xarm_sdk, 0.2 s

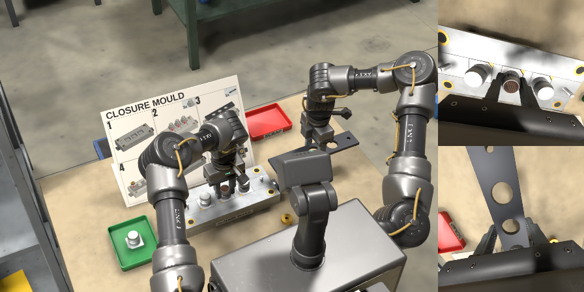R 518 -343 974, 0 0 -100, -100 4 0, 58. L 538 -54 920, 0 0 -100, 4 100 0, 33. Base. Camera -491 430 2299, 63 -29 -72, -44 -90 -3
right.set_servo_cartesian([518.1, -343.2, 973.8, 179.8, 0.1, -92.3])
right.set_gripper_position(446)
left.set_servo_cartesian([538.2, -54.2, 919.7, 179.8, 0.0, 178.0])
left.set_gripper_position(258)
base.move(0.0, 0.0, 0.0)

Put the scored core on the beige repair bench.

right.set_servo_cartesian([517.6, -342.7, 977.4, 179.9, 0.1, -92.3])
right.set_gripper_position(369)
left.set_servo_cartesian([537.9, -53.9, 931.6, 179.8, 0.0, 178.0])
left.set_gripper_position(0)
